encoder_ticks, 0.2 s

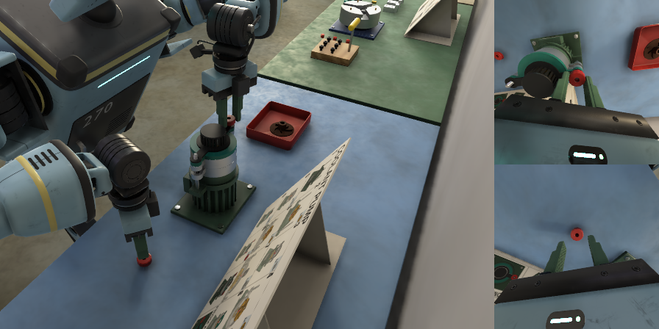R joints 128 61 -100 133 -89 85 -158, 383 -250 66, 0 0 -100, -76 64 0, 42. L joints 144 22 -93 109 113 -88 66, 415 42 200, 0 -1 -100, 35 94 -1, 28. Torso joints 368. Base. Camera 793 -614 707, -34 68 -65, 88 47 3
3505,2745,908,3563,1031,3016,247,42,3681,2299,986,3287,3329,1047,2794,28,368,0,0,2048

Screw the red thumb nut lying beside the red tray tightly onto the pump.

3509,2743,910,3565,1035,3019,250,42,3659,2303,1016,3289,3319,1016,2480,0,366,0,0,2048
